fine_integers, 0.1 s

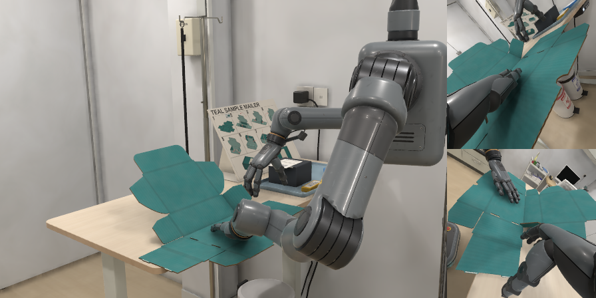R 437 -294 946, -9 -9 -99, 63 77 -13, 96, tips 20 -12 122, 29 106 123, 6 107 124, -18 107 121. L 434 18 848, 16 -20 -97, -60 75 -26, 29, tips 58 -103 74, 33 -144 94, 6 -154 100, -22 -144 96. Base. Camera 14 1154 1392, 36 -91 -21, -93 -36 -3
43660,-29406,94602,-10367,-28985,1860,9600,1985,-1165,12221,2905,10580,12335,560,10715,12412,-1803,10741,12101,43421,1788,84786,-10052,28595,-3811,2896,5753,-10343,7390,3348,-14366,9398,560,-15413,9992,-2191,-14446,9639,0,0,0

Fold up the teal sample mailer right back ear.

43817,-29369,97985,-9995,-29152,1739,7486,1685,535,12320,2705,8980,12435,560,9515,12412,-1703,9541,12101,41430,3136,85950,-9693,29167,-2803,1975,5745,-10345,7392,3348,-14266,9598,560,-13613,11692,-2177,-14232,9883,-1,0,0
